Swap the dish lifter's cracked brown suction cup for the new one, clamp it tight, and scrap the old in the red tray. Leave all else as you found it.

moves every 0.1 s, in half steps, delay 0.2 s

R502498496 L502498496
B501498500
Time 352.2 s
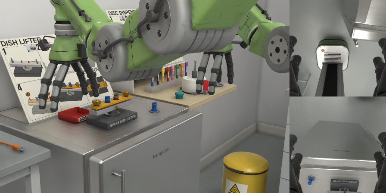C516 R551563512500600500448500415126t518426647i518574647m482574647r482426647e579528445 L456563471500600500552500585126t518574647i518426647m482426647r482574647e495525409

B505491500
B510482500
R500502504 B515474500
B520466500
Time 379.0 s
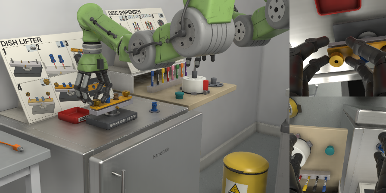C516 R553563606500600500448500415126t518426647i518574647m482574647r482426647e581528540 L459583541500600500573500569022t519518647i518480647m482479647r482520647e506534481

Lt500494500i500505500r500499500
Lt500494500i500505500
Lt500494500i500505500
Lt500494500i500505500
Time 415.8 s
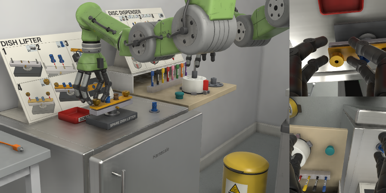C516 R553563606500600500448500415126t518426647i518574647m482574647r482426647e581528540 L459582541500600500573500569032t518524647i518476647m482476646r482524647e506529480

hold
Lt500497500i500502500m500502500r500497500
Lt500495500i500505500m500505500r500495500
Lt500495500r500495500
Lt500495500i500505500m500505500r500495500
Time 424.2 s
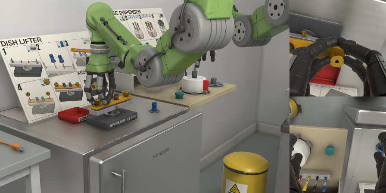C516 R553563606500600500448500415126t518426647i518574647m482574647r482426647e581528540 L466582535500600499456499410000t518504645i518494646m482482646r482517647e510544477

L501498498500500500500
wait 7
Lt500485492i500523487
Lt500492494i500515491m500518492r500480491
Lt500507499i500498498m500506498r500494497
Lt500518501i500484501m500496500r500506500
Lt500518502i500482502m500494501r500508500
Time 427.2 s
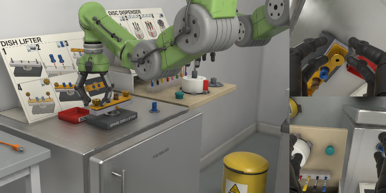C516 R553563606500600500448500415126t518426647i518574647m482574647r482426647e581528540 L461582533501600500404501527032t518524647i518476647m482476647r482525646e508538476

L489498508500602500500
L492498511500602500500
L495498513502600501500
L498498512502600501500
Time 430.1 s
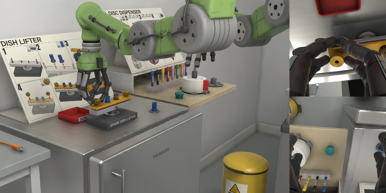C516 R553563606500600500448500415126t518426647i518574647m482574647r482426647e581528540 L459582541500600500573500568000t518504646i518493646m482480647r482517646e506529480

Lt500483490i500524486m500527488r500474488
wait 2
L500496496500476500500
L498496492500452500500
L494496490500430500500
L495496488500416500500
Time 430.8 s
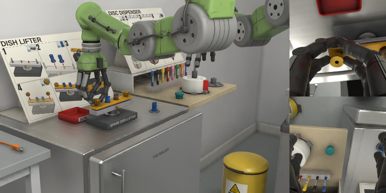C516 R553563606500600500448500415126t518426647i518574647m482574647r482426647e581528540 L458582541500600500565500576000t518503646i518493646m482481646r482516646e506529480

L498496487502410501500
L500496484502410501500
L502496483500408500500
L506496485501408498500
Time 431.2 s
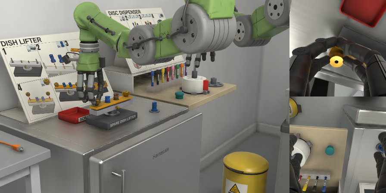C516 R553563606500600500448500415126t518426647i518574647m482574647r482426647e581528539 L457582538499600500508500600000t518503646i518493646m482481647r482516646e506533479

L508496486501410498500
L511496488500410500500
L513496489498408499500
L514496491500408500500
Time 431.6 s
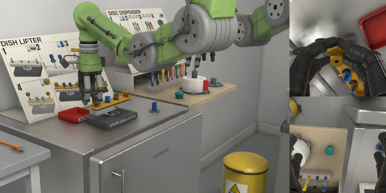C516 R552563606500600500448500415126t518426647i518574647m482574647r482426647e581528540 L458582535500600500444499583000t518503646i518493646m482481646r482516646e507536477

L516496495500410500500
L518496496501410498500
L516498500501410498500
L517498502500408500500
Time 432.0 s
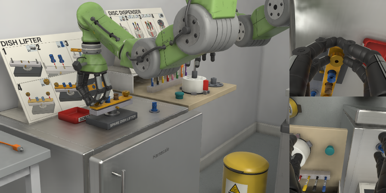C516 R553563606500600500448500415126t518426647i518574647m482574647r482426647e581528540 L460582533499600500404500528000t518503646i518493646m482481646r482516646e509539475

L516496504500408500500
L515496506501410498500
L514496508501410498500
L510496510500412500500
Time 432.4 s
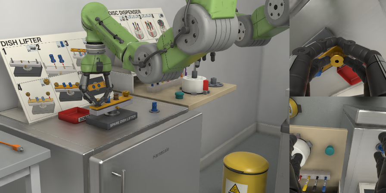C516 R553563606500600500448500415126t518426647i518574647m482574647r482426647e581528540 L463582533500600500408500460000t518503646i518493646m482482646r482516646e510542475

L508496511500426500500
L504496509502442501500
L502496505502468501500
L499496502500490500500
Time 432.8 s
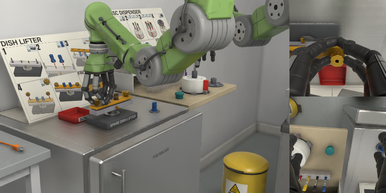C516 R553563606500600500448500415126t518426647i518574647m482574647r482426647e581528540 L466582535500600500447500415000t518503646i518493646m482482646r482517646e510544477

hold
hold
hold
L500494500
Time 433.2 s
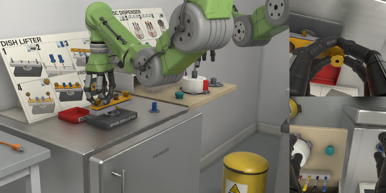C516 R553563606500600500448500415126t518426647i518574647m482574647r482426647e581528540 L466582535501600500455500411000t518503646i518493646m482482646r482517646e510544477

L501494498
L501492498
hold
L501492498
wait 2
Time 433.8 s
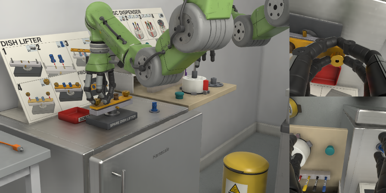C516 R553563606500600500448500415126t518426647i518574647m482574647r482426647e581528540 L466582535501600499455500411000t518503646i518493646m482482646r482517646e510544477

hold
hold
L502498496500500500500
hold
hold
hold
L502498496
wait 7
Lt500485491
Lt500492495i500516491m500519492r500481492
Lt500507499i500499497m500506497r500495497
Lt500518501i500485501m500496500r500506500
Lt500519501i500482501m500494500r500507500
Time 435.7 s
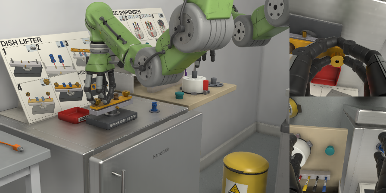C516 R553563606500600500448500415126t518426647i518574647m482574647r482426647e581528540 L466582535501600499455500411000t518505646i518494645m482482646r482517646e510544477

Li500484503r500508501
Li500492501r500504500
Lt500501500r500501500
hold
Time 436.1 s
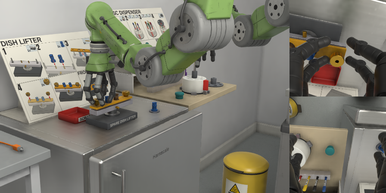C516 R553563606500600500448500415126t518426647i518574647m482574647r482426647e581528540 L466582535501600499455500411030t518524646i518478646m482476646r482524646e510544477

hold
L501498498500502500500
L497496496502522501500
L495492493502548501500
L494494490502574501500
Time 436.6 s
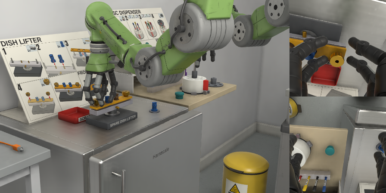C516 R553563606500600500448500415126t518426647i518574647m482574647r482426647e581528540 L466582535501600499452500412032t518524646i518476647m482475646r482524646e510544477

L491496488502592501500
L488500489500598500500
L486500492500600500500
L485500494500600500500
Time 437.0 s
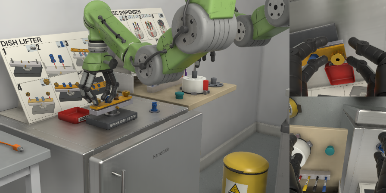C516 R553563606500600500448500415126t518426647i518574647m482574647r482426647e581528540 L464581533500600500412500453032t518524646i518476647m482475646r482524646e509541475

L487500495501602503500
L488500501501602503500
L489500503500600500500
L488498505500600500500
